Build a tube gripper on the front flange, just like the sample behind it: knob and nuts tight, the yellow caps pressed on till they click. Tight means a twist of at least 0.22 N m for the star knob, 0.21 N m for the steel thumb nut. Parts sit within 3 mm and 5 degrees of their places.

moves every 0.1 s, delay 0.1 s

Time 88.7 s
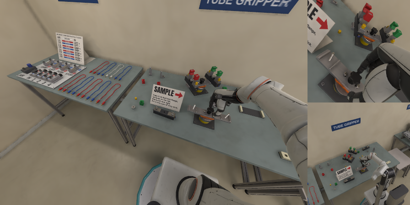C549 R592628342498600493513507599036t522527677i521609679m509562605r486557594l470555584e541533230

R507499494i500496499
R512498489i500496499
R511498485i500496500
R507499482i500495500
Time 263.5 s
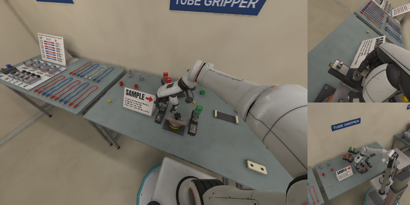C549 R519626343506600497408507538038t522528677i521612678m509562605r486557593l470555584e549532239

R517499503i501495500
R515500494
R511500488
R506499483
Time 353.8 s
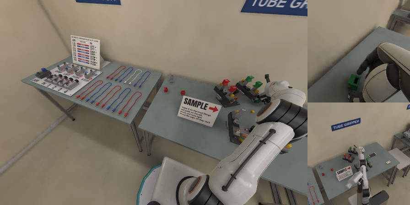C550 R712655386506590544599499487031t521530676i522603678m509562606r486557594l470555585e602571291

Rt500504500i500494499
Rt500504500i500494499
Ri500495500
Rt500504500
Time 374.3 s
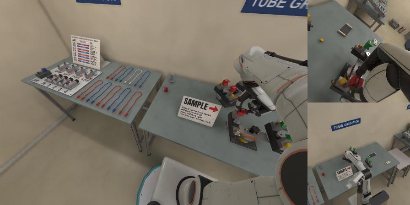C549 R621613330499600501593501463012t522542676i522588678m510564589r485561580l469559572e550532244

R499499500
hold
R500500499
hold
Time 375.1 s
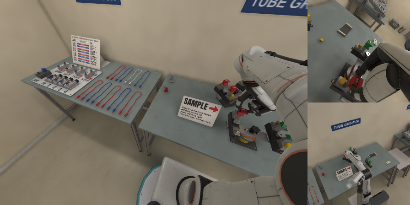C549 R621612330499600501593501463013t522542676i522588678m510564589r485561580l469559572e549532244

R500498500
Rt500498500i500501500
R500498500t500498500i500502500
R500495499t500495500i500505500m500499502r500499501l500499501
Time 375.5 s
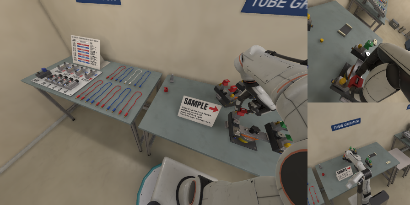C549 R621612330499600501593501463016t522540676i522591678m510564589r485561580l469559572e549532244

R500490499t500492500i500510500m500497505r500499502l501497504
R501484500m500496507r500498509l501497508
R502479501t499496500m499498510r500500507l501500506
R501478501m499500509r500499504l501500503
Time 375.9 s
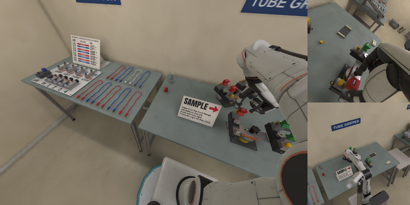C549 R621606330499600501593501463027t522532676i522601678m510560596r486558586l469556578e549532243

R501480501m499502507r500500503l501500502
R501486502i499500500m500501503r500500503l500500502
R501492501m500501502r500500503l500500502
R501496501r500500503l500500502
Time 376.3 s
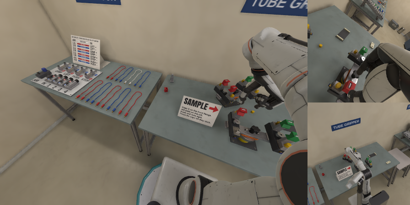C549 R622599331499600501593501463029t521532677i522602678m509561604r486559590l469557582e549532244

Ri500499500r500499502
Rr500499502l501500502
Rl501499501
Rl501499501
hold
R499500499
hold
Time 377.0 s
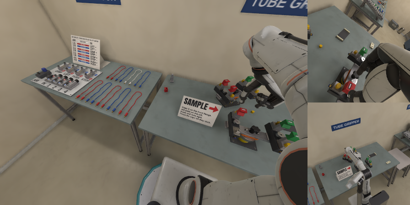C549 R622599331499600501593501463029t521531677i521602678m509561605r486557594l470555584e550532244

hold
hold
B499503500
B497513500
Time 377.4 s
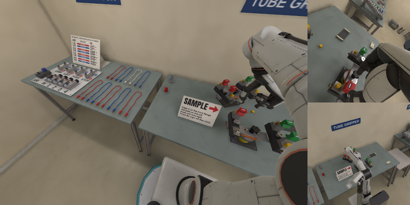C549 R622599331499600501593501463029t521531677i522602678m509561605r486557594l470555584e550532244

B494528500
R497499500500500500500 B491540500
B489550500
B488555500
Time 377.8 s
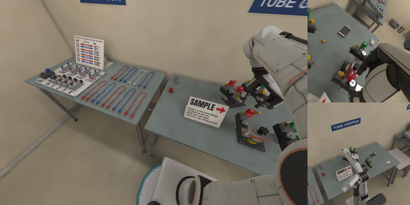C549 R622599331498600501593502463029t521531677i522602678m509561605r486557594l470555584e552532244

B488555500
B489552500
B490547500
B492537500
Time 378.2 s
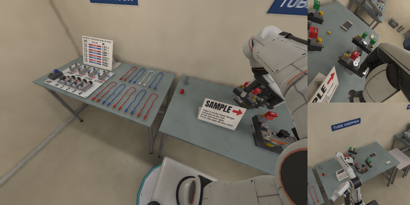C549 R622599331499600501593501463029t521531677i522602678m509561605r486557594l470555584e553532243

B495524500
B498510500
hold
hold
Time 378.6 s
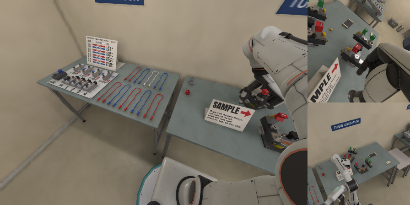C549 R622599331499600500593501463029t521531677i522602678m509561605r486557594l470555584e550532244

R497500506501499500500t500498500i500501500 B500501500
R494501513501499499500
R493502520502498499500i500501500
R493504527503497499500m500500501
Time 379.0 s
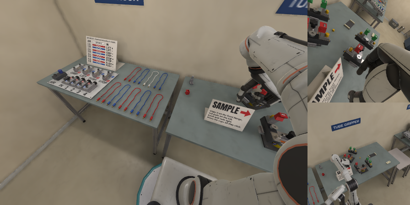C549 R620599335500600501593501464031t521530677i522603678m509562605r486557594l470555584e550532245

R491506536504497498500
R489507545506496498500
R486509551506495498500
R483511555507495498500
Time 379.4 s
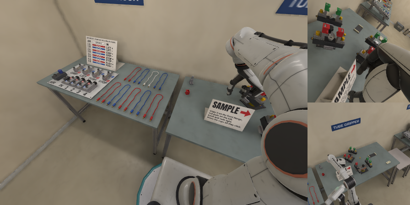C549 R616602353502600507595500469031t521530676i522603678m509561606r486557594l470555584e552533253

R482512558508494499500
R484510557508494499500
R486510557508494498500
R486511557508494498500
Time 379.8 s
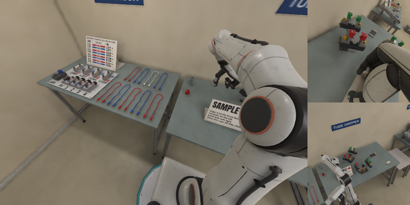C549 R609607379504599516597500477031t521530676i522603678m509561606r486557594l470555584e554536268

R484511557509494499500
R483511557509494499500
R483512557509494499500
R483514559508494499500
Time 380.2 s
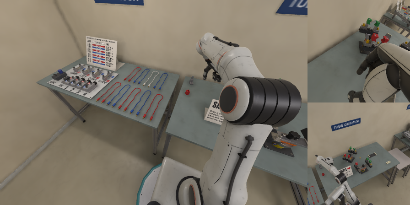C550 R603612402504597525599500484031t521530676i522603678m509561606r486557594l470555584e554543284

R484514558508495499500
R484513556509495499500
R486514551509494500500
R489516544508495500500
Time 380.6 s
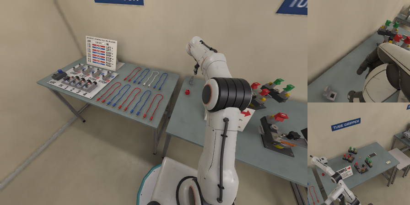C550 R594620431503593536600499493031t521530676i522603678m509561606r486557594l470555584e553555301

R492517537507496500500
R492517532506496500500
R495516522
R498516513503499500500
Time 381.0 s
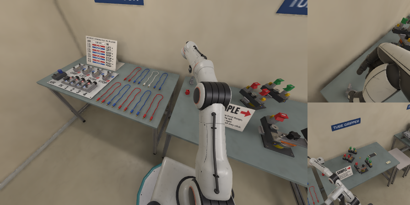C550 R590628447501591542600500499031t521530676i522603678m509561606r486557594l470555584e552567311

R501513505
R502508501
R502503499
hold
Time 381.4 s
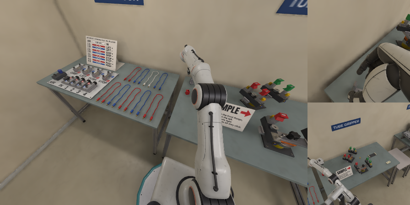C550 R589633450501590544600500499031t521530676i522603678m509561606r486557594l470555584e552571314

hold
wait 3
R501498498
hold
hold
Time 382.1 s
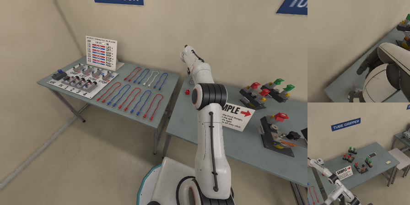C550 R590633449501590544600500499031t521530676i522603678m509561606r486557594l470555584e552571314

hold
R501493499
R502485499
R501475499
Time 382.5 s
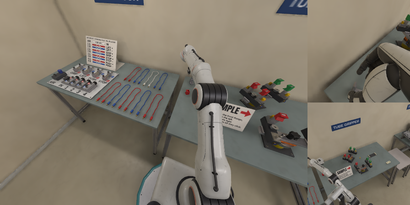C550 R590631449501590544600500499031t521530676i522603678m509561606r486557594l470555584e552571314

R500469499
R500464499
R501463500
R502466500
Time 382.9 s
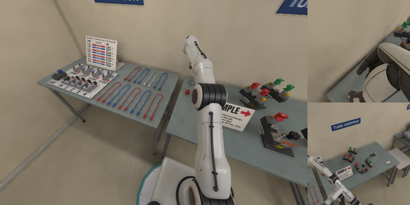C550 R590617450501590544600500499031t521530676i522603678m509561606r486557594l470555584e552571314

R502472499
R501482498
R500488498501499499500
R500494498
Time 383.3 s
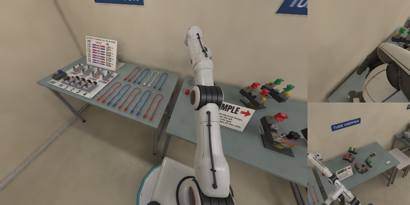C550 R590607450501590544600500499031t521530676i522603678m509561606r486557594l470555584e552576317

hold
hold
R500503498
R500509498500499500500
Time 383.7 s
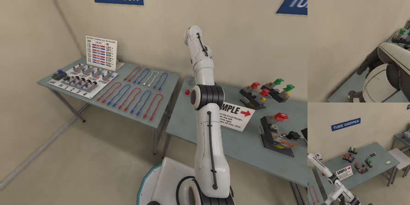C550 R590606450501590544600499500031t521530676i522603678m509561606r486557594l470555584e552574316

R501518498500496501500
R501528498500495501500
R501535497500495500500
R499538497500494500500
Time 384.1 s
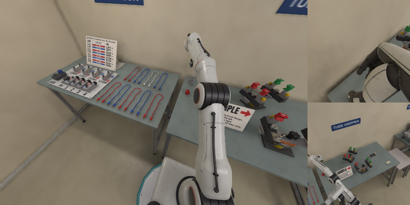C550 R590617449498590544600500505031t521530676i522603678m509561606r486557594l470555584e553569313

R499534496501494501500
R500526495501496500500
R500518496
R500511498
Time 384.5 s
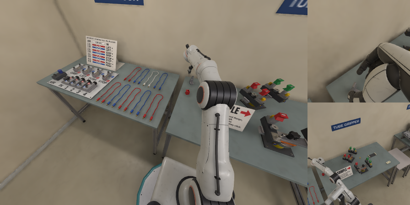C550 R589630448495590544599500512031t521530676i522603678m509561606r486557594l470555584e553565309

R500505499
hold
hold
hold
R502503500500499501500
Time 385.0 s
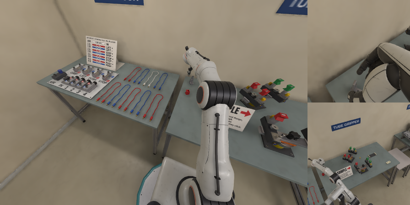C550 R589633448495590544599499513031t521530676i522603678m509561606r486557594l470555584e553565309

R504508502
R507514503500499500500
R508519503
R505523502
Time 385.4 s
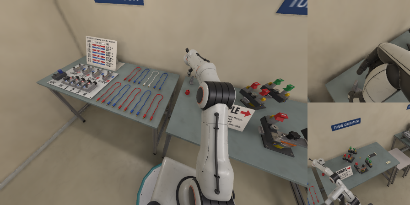C550 R591638450494590543599500514031t521530676i522603678m509561606r486557594l470555584e554567311

R501523500
R500520499
R500517498
R500510498
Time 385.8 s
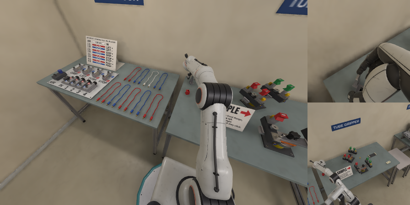C550 R592648450494590543599500514031t521530676i522603678m509561606r486557594l470555584e555570313

R501505498
R501501499
R501500499
hold
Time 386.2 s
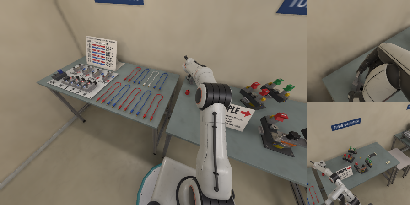C550 R592651450494590544599500514031t521530676i522603678m509561606r486557594l470555584e555570313

hold
R500499499500499500500t500505500i499494500
hold
Rt500505500i500494500
Rt500504500i500493499
